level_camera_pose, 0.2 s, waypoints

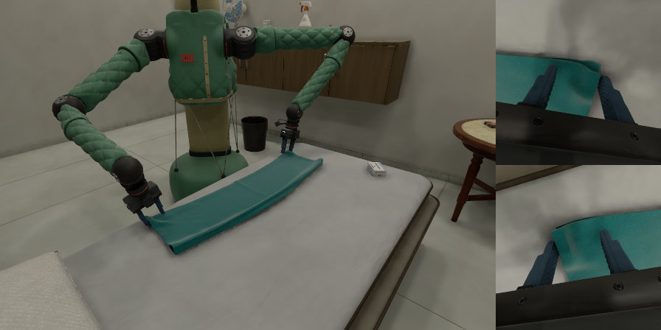R -347 587 796, 17 97 17, 68 -24 70, 55. L 198 586 1360, -17 97 -17, 70 24 67, 55. Camera 614, -1 44 90, 100 2 0
R413647449517597517568476570055 L550647590483597483570524567055

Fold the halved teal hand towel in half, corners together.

hold
